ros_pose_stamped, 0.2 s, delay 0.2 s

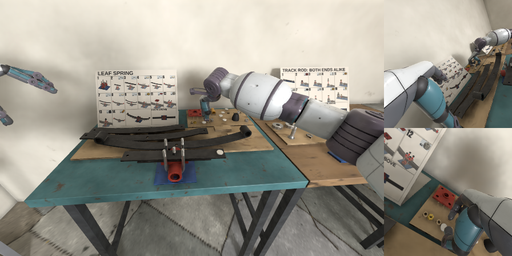R 968 -124 40, 0 0 -100, 100 1 0, 9, tips 24 37 133, 26 79 135, 9 54 93. L 735 468 234, 21 -40 -89, -70 57 -42, 119, tips 21 14 152, 30 -130 154, 6 -130 154. Base. Head -4 31. Camera 267 -6 405, 85 -6 -52, -7 -100 0
right_pose: {position: {x: 0.9679, y: -0.1244, z: 0.0397}, orientation: {x: 0.704, y: 0.710, z: -0.002, w: 0.001}}
right_gripper: {position: 0.0085}
right_thumb: {thumb_x: 0.0238, thumb_y: 0.0373, thumb_z: 0.1330}
right_index: {index_x: 0.0261, index_y: 0.0786, index_z: 0.1355}
right_middle: {middle_x: 0.0088, middle_y: 0.0539, middle_z: 0.0929}
left_pose: {position: {x: 0.7346, y: 0.4680, z: 0.2336}, orientation: {x: -0.399, y: 0.887, z: -0.231, w: 0.015}}
left_gripper: {position: 0.1190}
left_thumb: {thumb_x: 0.0214, thumb_y: 0.0135, thumb_z: 0.1519}
left_index: {index_x: 0.0299, index_y: -0.1296, index_z: 0.1536}
left_middle: {middle_x: 0.0058, middle_y: -0.1301, middle_z: 0.1545}
base: {forward: 0.0000, left: 0.0000, turn_left: 0.000}
head: {pan: -0.070, tilt: 0.542}

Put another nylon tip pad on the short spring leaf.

right_pose: {position: {x: 0.9689, y: -0.1254, z: 0.0240}, orientation: {x: 0.704, y: 0.710, z: -0.002, w: 0.001}}
right_thumb: {thumb_x: 0.0238, thumb_y: 0.0376, thumb_z: 0.1339}
right_index: {index_x: 0.0257, index_y: 0.0785, index_z: 0.1354}
right_middle: {middle_x: 0.0087, middle_y: 0.0541, middle_z: 0.0924}
left_pose: {position: {x: 0.7348, y: 0.4679, z: 0.2334}, orientation: {x: -0.399, y: 0.887, z: -0.231, w: 0.015}}
